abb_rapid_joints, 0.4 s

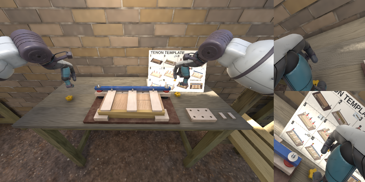R joints 117 50 -68 110 65 -79 42, 784 -165 135, 0 0 -100, 97 26 0, 34, tips 22 21 138, 23 96 141, 9 54 93. L joints 136 82 -89 122 63 -83 68, 667 463 134, 1 -2 -100, -88 -48 0, 35, tips 23 -20 140, 23 -96 141, 9 -54 93. Torso joints 282. Camera 263 13 426, 79 12 -60, 15 -99 0
T_ROB_R: MoveAbsJ [117.2,50.4,-67.7,110.3,64.8,-79.0,42.3], vmax, fine, tool0;
T_ROB_R: g_MoveTo 33.8;
T_ROB_R: Set_thumb [22.3,20.8,138.0];
T_ROB_R: Set_index [23.3,95.9,140.8];
T_ROB_R: Set_middle [8.7,54.2,92.6];
T_ROB_L: MoveAbsJ [135.8,82.5,-88.9,121.7,63.0,-83.4,68.2], vmax, fine, tool0;
T_ROB_L: g_MoveTo 34.7;
T_ROB_L: Set_thumb [22.6,-20.3,139.8];
T_ROB_L: Set_index [23.1,-96.3,141.4];
T_ROB_L: Set_middle [8.9,-54.4,92.6];
Set_torso [282.4];

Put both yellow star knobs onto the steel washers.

T_ROB_R: MoveAbsJ [115.5,52.2,-67.4,109.3,65.3,-76.7,39.2], vmax, fine, tool0;
T_ROB_R: g_MoveTo 34.6;
T_ROB_R: Set_thumb [22.3,19.8,140.0];
T_ROB_R: Set_index [23.2,95.7,141.1];
T_ROB_R: Set_middle [8.7,54.1,92.3];
T_ROB_L: MoveAbsJ [133.3,85.1,-88.9,120.4,59.6,-84.9,71.2], vmax, fine, tool0;
T_ROB_L: g_MoveTo 34.6;
T_ROB_L: Set_thumb [22.4,-20.8,139.7];
T_ROB_L: Set_index [23.1,-96.2,141.5];
T_ROB_L: Set_middle [9.0,-54.5,92.1];
